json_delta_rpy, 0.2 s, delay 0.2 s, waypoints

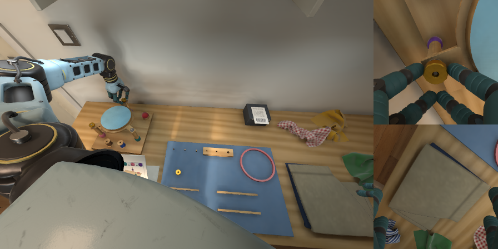R 378 -439 282, 0 0 -100, 50 87 0, 112, tips 19 -66 131, 19 66 131, -19 66 131, -19 -66 131. L 414 608 142, 0 7 -100, -100 2 1, 24, tips 19 20 131, 19 -20 132, -19 -6 132, -19 8 132. Base. Head 29 57. Camera 114 34 718, 47 26 -84, 48 -88 0

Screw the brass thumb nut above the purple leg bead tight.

{"right": {"position": {"x": -0.1, "y": -0.3, "z": 0.1}, "rotation": {"roll": 0.1, "pitch": 0.0, "yaw": 0.1}, "index": {"index_x": 0.0, "index_y": -0.1, "index_z": 0.0}, "ring": {"ring_x": 0.0, "ring_y": 0.1, "ring_z": 0.0}}, "left": {"position": {"x": 12.7, "y": -4.1, "z": -0.4}, "rotation": {"roll": 0.1, "pitch": -0.1, "yaw": -38.7}, "grip": 0.05, "thumb": {"thumb_x": 0.0, "thumb_y": -10.0, "thumb_z": -3.3}, "index": {"index_x": 0.0, "index_y": 15.9, "index_z": -5.5}, "middle": {"middle_x": 0.0, "middle_y": 15.6, "middle_z": -7.8}, "ring": {"ring_x": 0.0, "ring_y": -13.6, "ring_z": -7.5}}, "head": {"pan": 0.0, "tilt": -0.1}}
